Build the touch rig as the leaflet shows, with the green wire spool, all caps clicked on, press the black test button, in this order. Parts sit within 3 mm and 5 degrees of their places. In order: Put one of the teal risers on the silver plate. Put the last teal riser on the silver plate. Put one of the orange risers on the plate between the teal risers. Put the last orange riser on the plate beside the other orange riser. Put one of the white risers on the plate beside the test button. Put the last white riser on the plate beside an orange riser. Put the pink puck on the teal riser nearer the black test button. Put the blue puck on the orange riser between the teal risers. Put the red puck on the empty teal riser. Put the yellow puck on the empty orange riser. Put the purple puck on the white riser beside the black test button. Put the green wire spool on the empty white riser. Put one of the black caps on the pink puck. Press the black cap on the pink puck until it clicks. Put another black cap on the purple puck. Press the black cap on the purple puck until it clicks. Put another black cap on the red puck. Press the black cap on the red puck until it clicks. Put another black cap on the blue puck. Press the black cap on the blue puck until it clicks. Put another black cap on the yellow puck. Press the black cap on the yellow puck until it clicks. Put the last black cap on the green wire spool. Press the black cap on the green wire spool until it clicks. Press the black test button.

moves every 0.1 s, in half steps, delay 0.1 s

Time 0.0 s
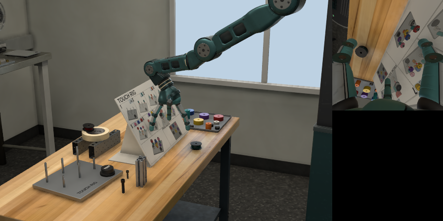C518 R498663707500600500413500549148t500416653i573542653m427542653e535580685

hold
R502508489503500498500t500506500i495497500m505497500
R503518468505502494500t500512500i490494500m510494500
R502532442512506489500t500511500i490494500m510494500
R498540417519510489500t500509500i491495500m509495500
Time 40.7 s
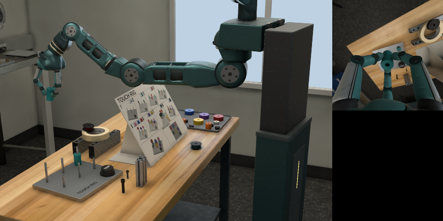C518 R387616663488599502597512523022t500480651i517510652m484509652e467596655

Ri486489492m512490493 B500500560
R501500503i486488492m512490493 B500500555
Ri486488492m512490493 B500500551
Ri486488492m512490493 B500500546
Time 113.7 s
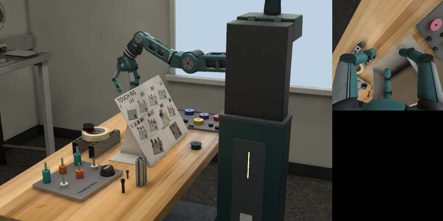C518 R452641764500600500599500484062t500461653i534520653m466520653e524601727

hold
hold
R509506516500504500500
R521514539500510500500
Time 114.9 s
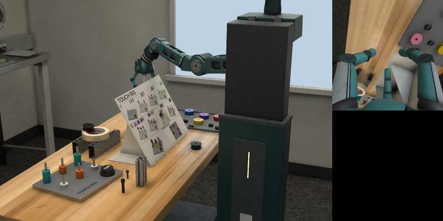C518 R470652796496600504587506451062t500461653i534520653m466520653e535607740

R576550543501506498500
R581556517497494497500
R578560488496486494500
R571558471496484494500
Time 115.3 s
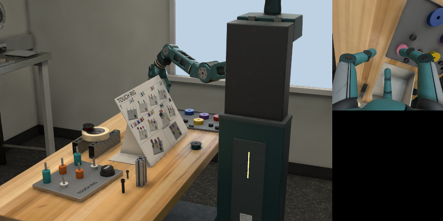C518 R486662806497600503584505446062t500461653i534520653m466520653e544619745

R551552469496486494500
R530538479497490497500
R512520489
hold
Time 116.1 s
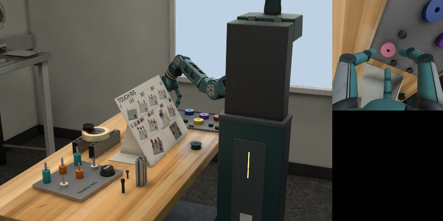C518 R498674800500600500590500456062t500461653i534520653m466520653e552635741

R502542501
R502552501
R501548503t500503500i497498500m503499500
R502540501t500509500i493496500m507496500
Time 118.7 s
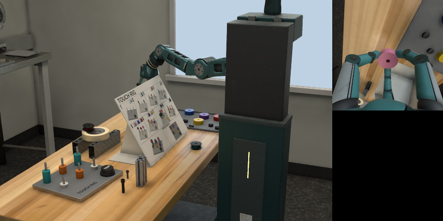C518 R472658799493600506587509452043t500471652i526515652m474515652e538612742

R444480416496474494500
R447484413494472494500
R452484410496474494500
R459486410496476494500
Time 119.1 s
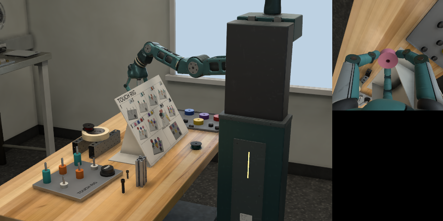C518 R460654781497600502595503470043t500471652i526515652m474515652e531608735

R461484415495478496500
R472488434497484497500
R482492454499490497500
R493498477
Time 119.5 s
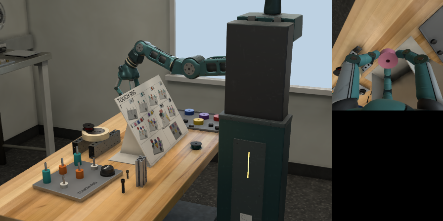C518 R453651765500600500599500484043t500471652i526515652m474515652e525607728

R498498493
hold
hold
hold
R500500500500498500500 B494500501
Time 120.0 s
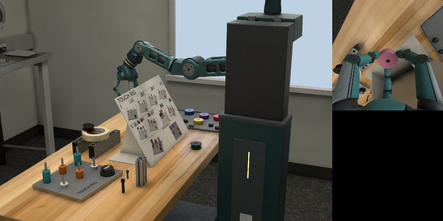C518 R452651763500600500599500485043t500471652i526515652m474515652e524608726

B485500502
B473500503
B463500505
B454500506
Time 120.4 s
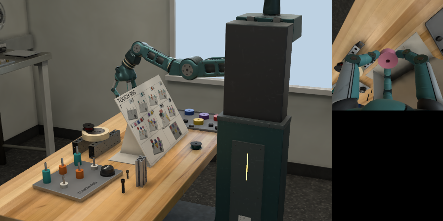C518 R449651758500600499599500486043t500471652i526515652m474515652e521607721

R499498496 B447500507
B440499508
B436499509
B433499507
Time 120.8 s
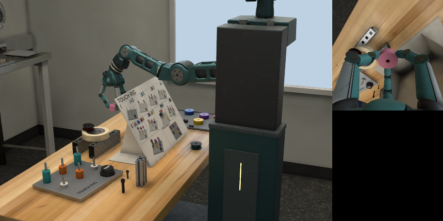C518 R437651734500600500599500488043t500471652i526515652m474515652e510608699

B433500507
B434499507
B438499508
B444500506
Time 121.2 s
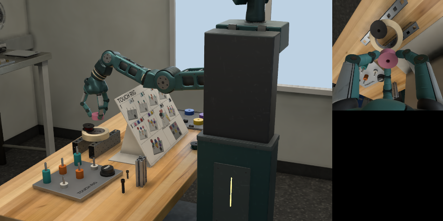C518 R422651704500600500600500490043t500471652i526515652m474515652e496608671

B450500504
B459500505
B468500505
B478500503
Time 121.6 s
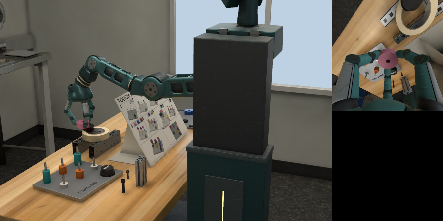C518 R412651681500600500600500492043t500471652i526515652m474515652e486608650

B489500501
hold
hold
hold
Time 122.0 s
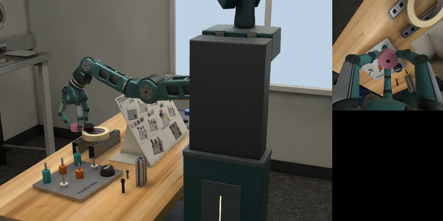C518 R409651675500600500600500493043t500471652i526515652m474515652e484608644

hold
hold
R498510488
R500522480
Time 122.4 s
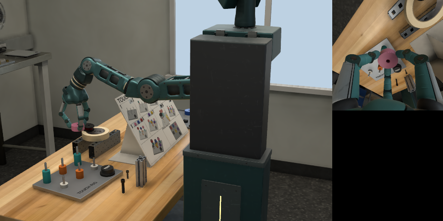C518 R409651676500600500600500493043t500471652i526515652m474515652e484608644

R499538467
R498546458
R498542464
R498530478
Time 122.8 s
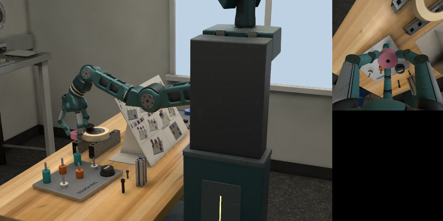C518 R409659669500600500600500493043t500471652i526515652m474515652e484616640

R499514491
hold
hold
hold
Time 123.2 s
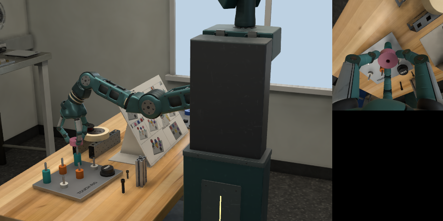C518 R408663666500600500600500493043t500471652i526515652m474515652e485620639

R502506501
R502514501
R502518501
R502518501
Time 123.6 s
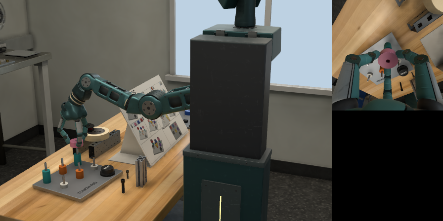C518 R409665667500600500600500493043t500471652i526515652m474515652e485620639

R500526500
R500532500t500510497i487492495m513494496
R500530500t500503499i495497499m504498499
R500524500t500499500i501500500m499500500
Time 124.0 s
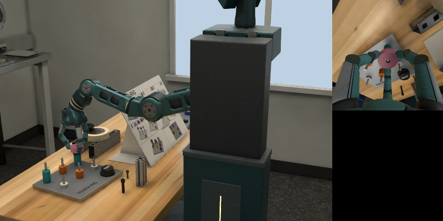C518 R409671667500600500600499493044t500471653i526515653m473515652e486622638

R500514500t500499500
Rt500499500i501501500m499501500
Rt500498500i502501500m498501500
Rt500494500i505503500m495503500
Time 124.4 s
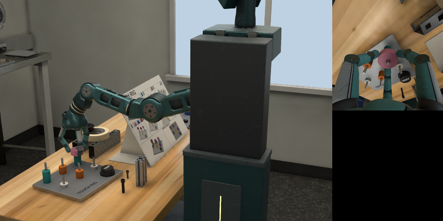C518 R409673667500600500600500493048t500469653i528516653m472516653e486623638

Rt500492500i506503500m495503500
Rt500495500i504502500
R502492501
R502476501
